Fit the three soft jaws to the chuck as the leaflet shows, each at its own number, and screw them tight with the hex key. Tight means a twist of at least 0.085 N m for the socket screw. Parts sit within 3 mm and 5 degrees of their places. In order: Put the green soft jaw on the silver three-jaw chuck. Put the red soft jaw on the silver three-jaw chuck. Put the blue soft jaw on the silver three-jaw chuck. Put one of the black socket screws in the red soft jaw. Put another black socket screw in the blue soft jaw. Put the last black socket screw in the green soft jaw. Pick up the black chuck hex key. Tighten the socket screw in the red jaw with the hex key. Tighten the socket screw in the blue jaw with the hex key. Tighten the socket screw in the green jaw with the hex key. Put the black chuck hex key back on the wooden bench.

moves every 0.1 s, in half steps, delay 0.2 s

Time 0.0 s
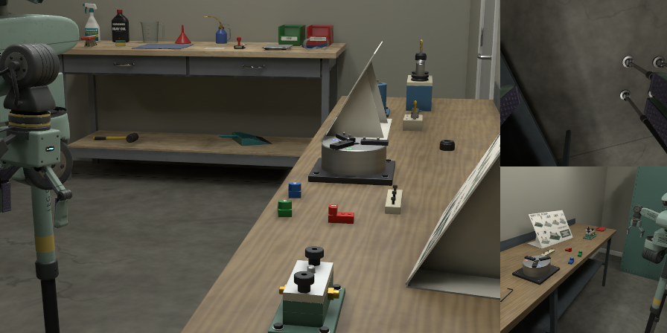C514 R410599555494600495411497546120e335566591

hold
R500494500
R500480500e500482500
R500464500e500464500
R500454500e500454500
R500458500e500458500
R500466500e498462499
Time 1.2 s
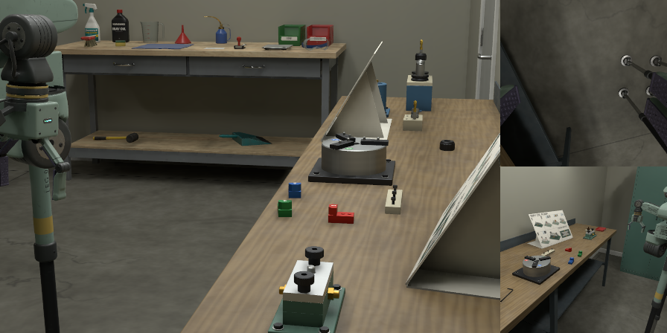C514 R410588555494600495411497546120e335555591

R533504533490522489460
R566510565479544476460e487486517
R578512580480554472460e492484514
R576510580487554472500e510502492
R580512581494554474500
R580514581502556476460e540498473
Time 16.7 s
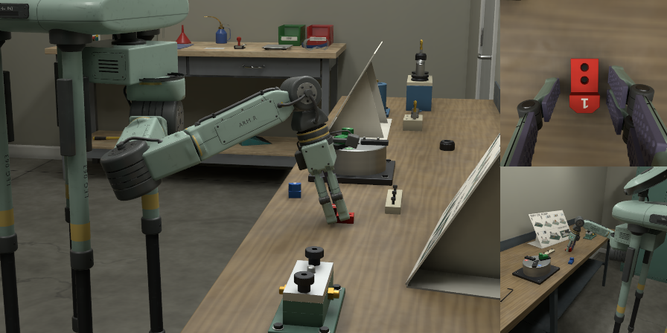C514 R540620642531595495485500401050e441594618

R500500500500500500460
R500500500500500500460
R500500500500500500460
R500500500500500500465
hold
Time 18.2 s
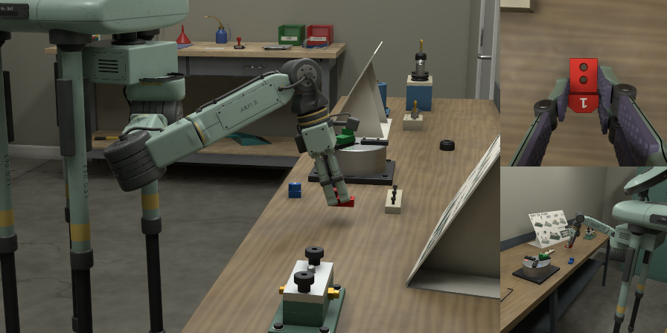C514 R540610644531595495484500401028e444588618

R519426577496502501500e550408521
R522436580e558432523
R525444587e565444527
R526454592502500501500e567452530
R526466598504500501500e568458534
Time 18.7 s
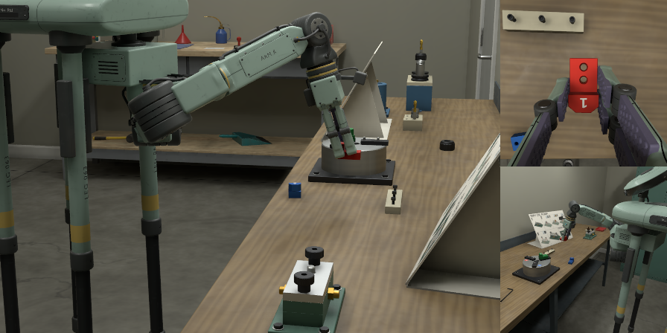C514 R546590662530595491483496402028e457566622

R527478600506500500500e565466536
R529488603507500498500e565474536
R529494603507500498500e573492536
R528500605507498498500e575498538
R528504605507498498500e569492545
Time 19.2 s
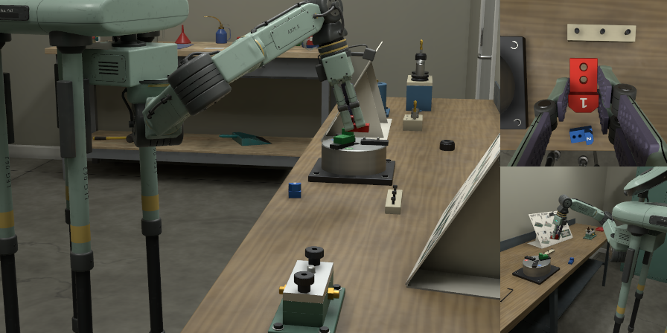C514 R553582688530595494483499402028e475555632

R527506602505500497500e563484550
R528508605e565482559
R529514601501502498500e562480564
R529518603498502499500e566486571
R527520602496502499500e570498578
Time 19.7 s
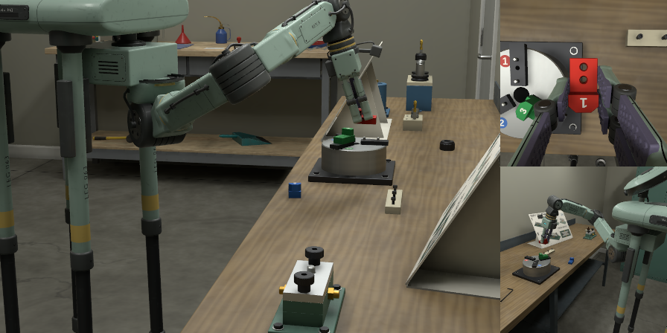C514 R560583715531595498483503401028e493552645

R525520593494500498500e561500576
R516514558
R505504520499500498500
hold
hold
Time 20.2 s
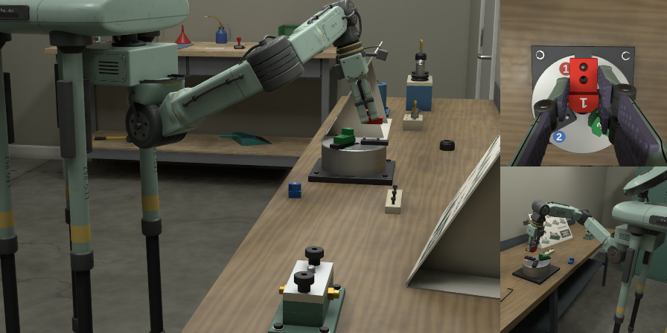C514 R567588739531595494482500402028e509549663

hold
hold
R499526498501500502500
R499552496
R501550498
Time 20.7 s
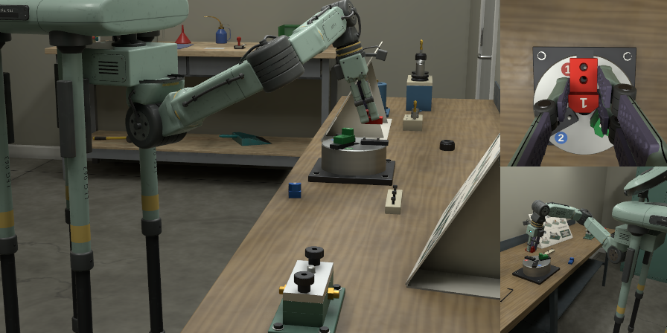C514 R566589739531595494482500402028e509551663

R500530500
R500518500
R500514500e499500498
R500510500
hold
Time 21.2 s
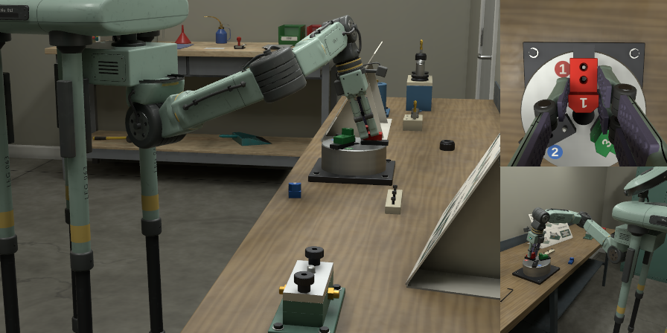C514 R567598739531595495482500402028e510555661

hold
R500504500499500502514
hold
hold
R500500500
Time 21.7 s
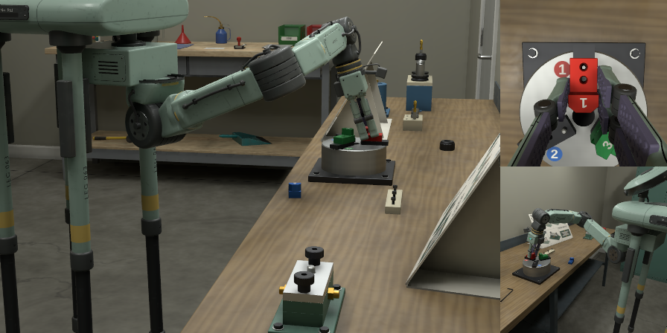C514 R566599739531595494482500402029e510554661

hold
hold
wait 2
R498466499
R493436494502506501508
R472434474508524502500e473468487
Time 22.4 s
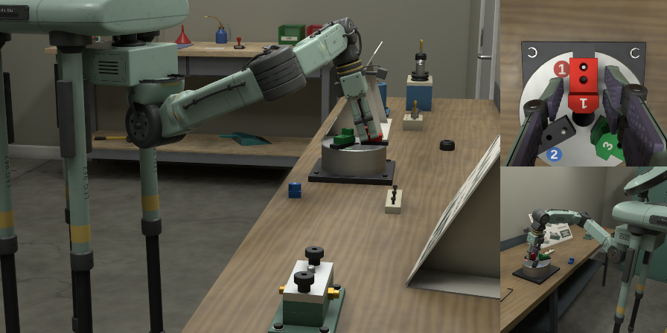C514 R566599739530595494482500402042e510554661

R447456451511546505500e456470464
R427478431511562507500e443476448
R417492422511570507500e437482442
R414500419508574508500e428482442
R412504419506576508500e424482445
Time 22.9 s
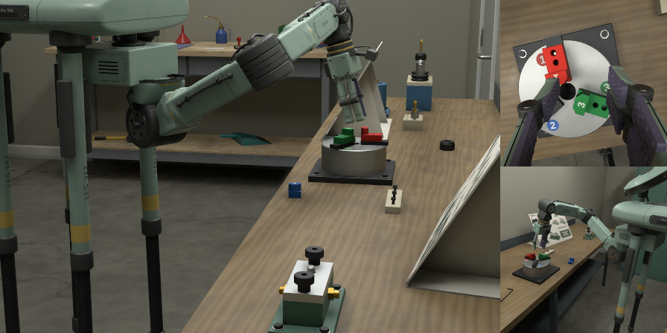C514 R557586730526596493455506411050e502548655

R415518422502574507500e423484453
R417534422498574508500e429492456
R425556431494566509500e455520457
R433572439492560508500e469530461
R439584443490554508500e468518473
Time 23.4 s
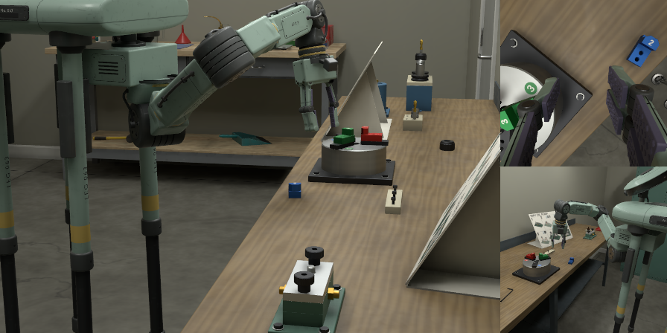C514 R534589709514598484409506458050e482544641

R445582450488548505500e466504481
R465554468491530504500
R487518488
hold
hold
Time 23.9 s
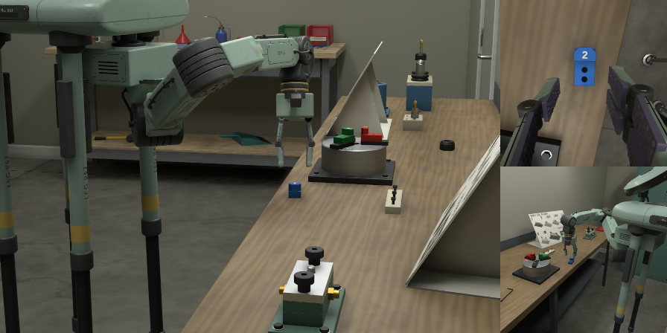C514 R520608696500596473400501501050e474548635

R502524494
R503546488
R502552484
R500544485
R499534489
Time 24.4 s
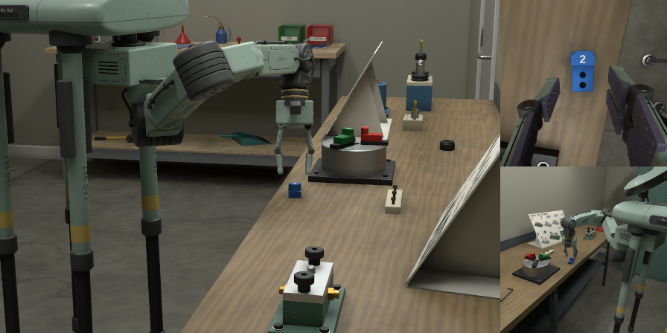C514 R520612695500596472400500501050e475550634

R500524494e497506495
R501512498
hold
hold
R500500500500500500460
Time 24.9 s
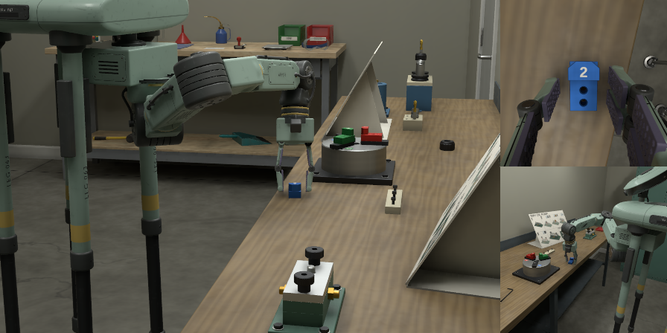C514 R520621692500596472400500501050e474554632

R500500500500500500460
R500500500500500500460
R500500500500500500460
R500500500500500500463
hold
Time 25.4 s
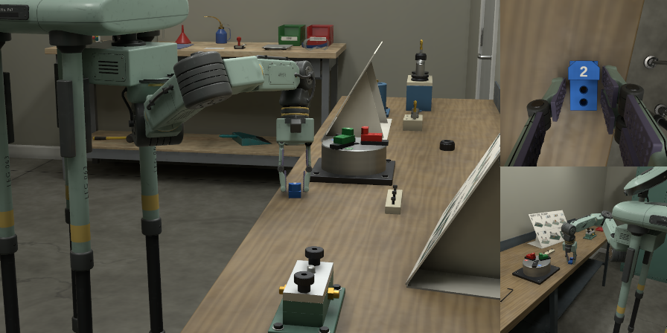C514 R520621692500596472400500501033e474554632

hold
hold
hold
hold
R500466500
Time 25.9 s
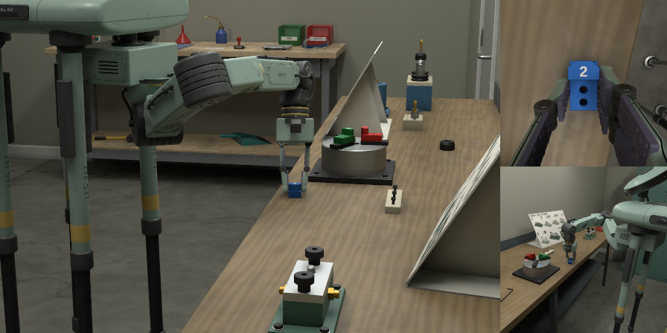C514 R520621692500596472400500501028e474554632

R503432505502500501500
R509414519505498497500e495468513
R520410534505494495500e507464522
R529410549506490493500e521464530
R534414559508488492500e531470533
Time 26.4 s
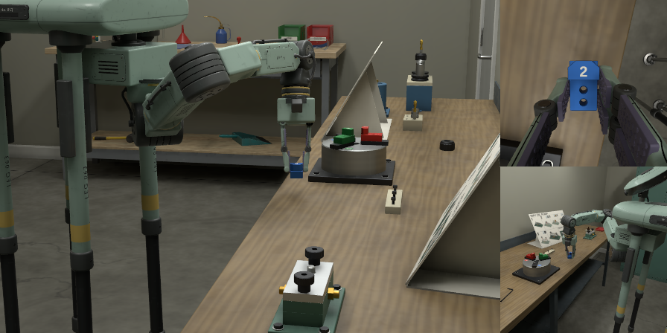C514 R521607695501597475400501500028e473550633

R540418568509488490500e540470537
R543430573508488492500
R550446585508484494500e579500552
R553466590505484495500e586508560
R557484598501482496500e582498573
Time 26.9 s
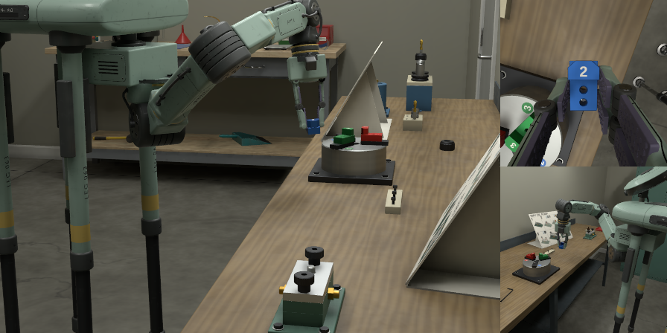C514 R531586712510598482401508490028e482542643

R555498597498484499500e571486583
R555510597494484500500e581506592
R556518595491484504500e586524599
R556526593485484509500
R549528587483486508500
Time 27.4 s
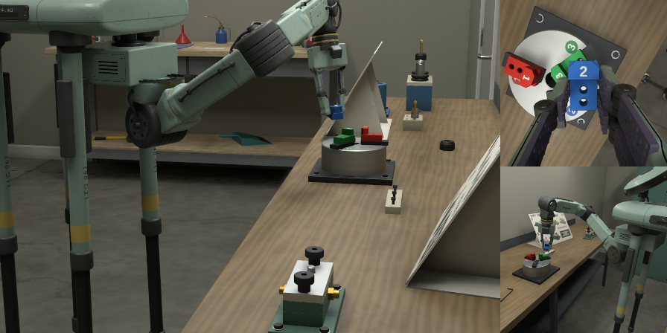C514 R546584737512598482404508474028e504542663

R529518553489492503500
R511506520
R502500499
R501500498500500500500
R500502500
